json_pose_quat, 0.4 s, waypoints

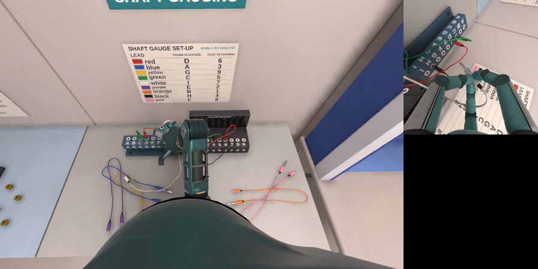R 547 54 1104, 76 48 -45, 49 3 87, 3, tips 0 -4 147, 11 6 151, -12 7 151. Base. Camera 100 -14 1705, 55 -11 -83, -20 -98 0
{"arm": {"position": [0.547, 0.054, 1.104], "rotation": [0.196, 0.497, 0.690, 0.488], "gripper": 0.003, "thumb": [0.000, -0.004, 0.147], "index": [0.011, 0.006, 0.151], "middle": [-0.012, 0.007, 0.151]}, "base": [0.000, 0.000, 0.000]}

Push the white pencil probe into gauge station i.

{"arm": {"position": [0.602, -0.003, 1.104], "rotation": [0.213, 0.333, 0.817, 0.419], "gripper": 0.000, "thumb": [0.000, -0.002, 0.146], "index": [-0.004, -0.003, 0.142], "middle": [0.002, -0.001, 0.142]}}
